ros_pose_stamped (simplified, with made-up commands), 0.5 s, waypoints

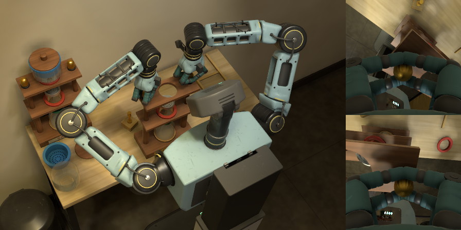R 340 -89 337, 0 0 -100, 8 -100 0, 0, tips 19 -3 108, 19 4 108, -19 4 108, -19 -3 108. L 345 81 337, -1 0 -100, 61 -80 -1, 0, tips 19 3 109, 19 -4 107, -19 -4 108, -19 4 107. Camera -500 546 1671, 46 -32 -83, -50 -87 6
right_pose: {position: {x: 0.3404, y: -0.0894, z: 0.3366}, orientation: {x: 0.999, y: 0.043, z: 0.000, w: 0.000}}
right_gripper: {position: 0.0000}
right_thumb: {thumb_x: 0.0186, thumb_y: -0.0031, thumb_z: 0.1079}
right_index: {index_x: 0.0186, index_y: 0.0042, index_z: 0.1085}
right_middle: {middle_x: -0.0186, middle_y: 0.0041, middle_z: 0.1085}
right_ring: {ring_x: -0.0186, ring_y: -0.0029, ring_z: 0.1078}
left_pose: {position: {x: 0.3446, y: 0.0808, z: 0.3372}, orientation: {x: -0.948, y: -0.319, z: 0.003, w: 0.002}}
left_gripper: {position: 0.0000}
left_thumb: {thumb_x: 0.0186, thumb_y: 0.0032, thumb_z: 0.1086}
left_index: {index_x: 0.0186, index_y: -0.0045, index_z: 0.1075}
left_middle: {middle_x: -0.0186, middle_y: -0.0039, middle_z: 0.1076}
left_ring: {ring_x: -0.0186, ring_y: 0.0035, ring_z: 0.1069}

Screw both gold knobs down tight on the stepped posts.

right_pose: {position: {x: 0.3406, y: -0.0893, z: 0.3363}, orientation: {x: 0.999, y: 0.043, z: 0.000, w: 0.000}}
right_gripper: {position: 0.0166}
right_thumb: {thumb_x: 0.0186, thumb_y: -0.0158, thumb_z: 0.1095}
right_index: {index_x: 0.0186, index_y: 0.0158, index_z: 0.1094}
right_middle: {middle_x: -0.0186, middle_y: 0.0159, middle_z: 0.1093}
right_ring: {ring_x: -0.0186, ring_y: -0.0167, ring_z: 0.1089}
left_pose: {position: {x: 0.3448, y: 0.0810, z: 0.3368}, orientation: {x: -0.948, y: -0.320, z: 0.003, w: 0.002}}
left_gripper: {position: 0.0164}
left_thumb: {thumb_x: 0.0186, thumb_y: 0.0157, thumb_z: 0.1089}
left_index: {index_x: 0.0186, index_y: -0.0170, index_z: 0.1092}
left_middle: {middle_x: -0.0186, middle_y: -0.0159, middle_z: 0.1091}
left_ring: {ring_x: -0.0186, ring_y: 0.0171, ring_z: 0.1090}
